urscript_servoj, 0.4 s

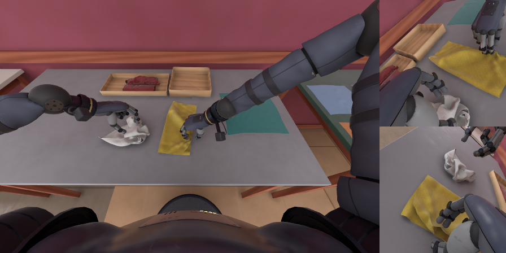R joints 119 17 -147 116 45 4 54, 417 -10 31, 1 5 -100, 12 99 5, 27, tips 15 26 124, 23 68 125, 7 68 125, -10 40 66, -21 39 60. L joints 115 82 -120 128 94 -44 11, 417 236 118, -11 -18 -98, -81 59 -2, 44, tips 15 -17 124, 23 -77 125, 7 -77 125, -10 -40 66, -21 -39 59. Torso joints 620. Base. Head 0 54. Camera 123 0 521, 58 0 -81, 0 -100 0
servoj([2.0807, 0.2971, -2.5574, 2.0215, 0.7857, 0.0621, 0.9394]) # right
rq_move(183) # right
set_thumb([0.015, 0.026, 0.124]) # right
set_index([0.023, 0.068, 0.125]) # right
set_middle([0.007, 0.068, 0.125]) # right
set_ring([-0.010, 0.040, 0.066]) # right
set_little([-0.021, 0.039, 0.060]) # right
servoj([2.0134, 1.4311, -2.1015, 2.2424, 1.6440, -0.7750, 0.1973]) # left
rq_move(137) # left
set_thumb([0.015, -0.017, 0.124]) # left
set_index([0.023, -0.077, 0.125]) # left
set_middle([0.007, -0.077, 0.125]) # left
set_ring([-0.010, -0.040, 0.066]) # left
set_little([-0.021, -0.039, 0.059]) # left
set_torso([0.620])
set_base([0.000, 0.000, 0.0000])
set_head([-0.0006, 0.9495])

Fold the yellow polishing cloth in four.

servoj([2.1489, 0.3625, -2.5462, 2.1031, 0.7036, -0.0071, 1.1009]) # right
rq_move(182) # right
set_middle([0.006, 0.068, 0.125]) # right
servoj([2.0150, 1.4308, -2.1003, 2.2428, 1.6444, -0.7767, 0.1986]) # left
set_middle([0.007, -0.076, 0.125]) # left
set_base([0.000, 0.000, 0.0001])
